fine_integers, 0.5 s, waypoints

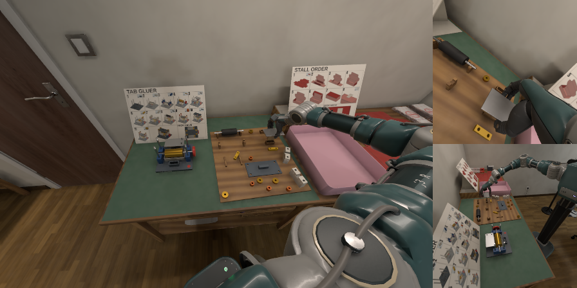R 457 -587 106, 2 -1 -100, 92 -38 3, 52, tips 15 14 124, 24 81 125, 7 81 125, -10 41 56, -21 40 52. Base. Head -30 47. Camera 121 -47 620, 59 -34 -73, -50 -86 0
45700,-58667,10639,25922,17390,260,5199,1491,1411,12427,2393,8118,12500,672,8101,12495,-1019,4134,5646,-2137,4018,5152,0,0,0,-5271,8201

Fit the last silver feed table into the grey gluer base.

44157,-40760,15790,26125,17180,202,3715,1594,2286,12337,2371,7742,12469,650,7640,12427,-1025,4232,5590,-2129,4108,5066,1,0,0,-5266,8200
